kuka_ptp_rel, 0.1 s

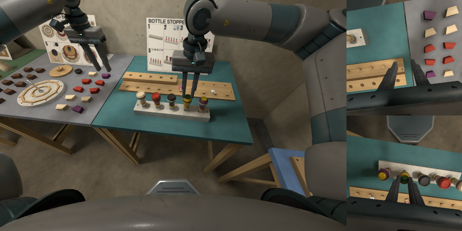R joints 101 26 -83 116 -76 96 -81, 488 -63 132, 0 0 -100, 13 99 0, 23. L joints 102 47 -86 87 -83 102 -146, 653 340 152, 0 0 -100, 13 99 0, 42. Torso joints 579. Base. Camera 130 1 469, 59 0 -80, 0 -100 0

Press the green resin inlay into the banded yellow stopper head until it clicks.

R: PTP_REL {A1 -0.23, A2 0.05, A3 -0.13, A4 0.15, A5 -0.27, A6 -0.13, A7 0.04}
R: GRIP(0.3)
